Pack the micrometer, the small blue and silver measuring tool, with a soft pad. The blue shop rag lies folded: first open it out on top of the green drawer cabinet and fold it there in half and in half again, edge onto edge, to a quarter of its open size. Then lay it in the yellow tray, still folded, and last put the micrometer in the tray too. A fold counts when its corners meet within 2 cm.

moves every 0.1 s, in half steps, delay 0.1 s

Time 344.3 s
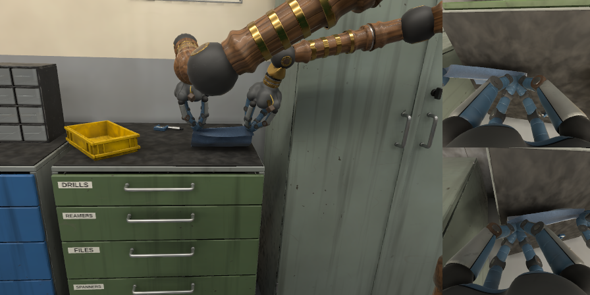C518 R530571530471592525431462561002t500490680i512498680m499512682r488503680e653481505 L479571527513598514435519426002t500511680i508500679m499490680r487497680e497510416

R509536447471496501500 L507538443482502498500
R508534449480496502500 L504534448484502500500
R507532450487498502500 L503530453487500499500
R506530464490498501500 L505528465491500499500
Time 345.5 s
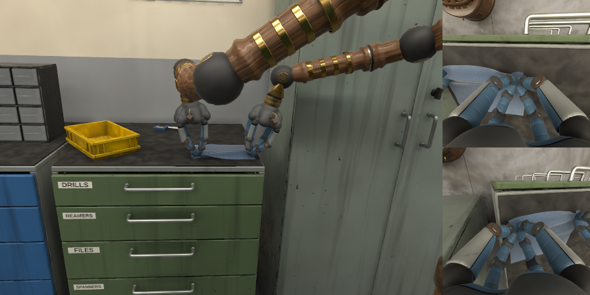C518 R531589520469595499428477566002t500490679i512499680m499512682r488504680e651493499 L480589517514599501435510425002t500511680i508500679m499490680r487497680e500514416

hold
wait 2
R504500498500500500500t500508495i487501492m501482489r515496491 L501504498t500490494i489500493m501513492r515503491
Rt500491499i504501496m501502495r497496496 Lt500506498i507500498m501495497r497503496
R502500497t500474500i526501501m501523499r474496501 L504504498t500523499i530500503m501477499r478503498
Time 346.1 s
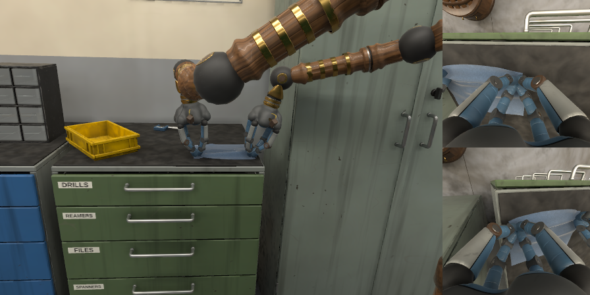C518 R531590521469595498428478566003t500490679i512499680m499513682r487504680e650493498 L480590518514599501435510425002t500512680i509500678m499490680r486497680e500514417

R500500493500500500500t500470500i531501501m501528499r476497498 L506502494t500529499i528500501m501469500r476502498
R501498491t500470501i528501501m500528499r473499500 L507498493t500524500i533500501m500472502r474501502e498496499
R502500489t500476501i513500500m500515499r477499501 L507496493t500516500i523500498m500484501r485500501
R500500488t500481502i504500500r481499501 L507498493t500510500i513500499r493500501
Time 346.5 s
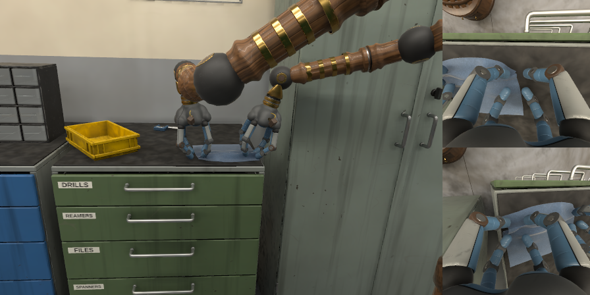C518 R530590521469595498428478566055t500464676i541500679m500539679r464501677e650493497 L481590517514599501435510425059t500539679i539500678m500461679r462500678e500514416

R500502488t500485502m500502500r486499501 L509498494i501500501
R501504491t500497502i496500499m500495499r500499501 L507498493i495500501
R501506491t500506501i490500497m500489497r511499499 L507498493t500498500i498500500m500505499r504500499
R499504490t500511499i485500494m500484494r518499496e488498493 L507498493t500492498i494500497m500510496r510500496
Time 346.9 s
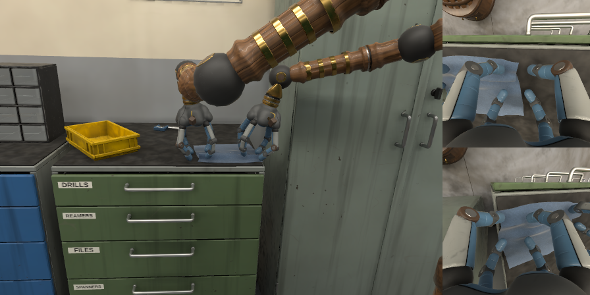C518 R530589520470595498428479566066t500454676i541500679m500540678r455500677e649493497 L482590516514599501435510425069t500546678i545500679m500458679r458500679e501514415

R497504489m500488495 L506498494t500488497i490500495m500515494r515500494
R496500491t500505499i492500497m500492497r510500497 L504498493t500490497i490500496
R498498492t500501501i499500501m500500501r502500501 L505496491i493500498m500506498r506500498
R500496493t500492504i514500505m500516505r487500505 L507496493t500507503i506500504m500487505r487500505
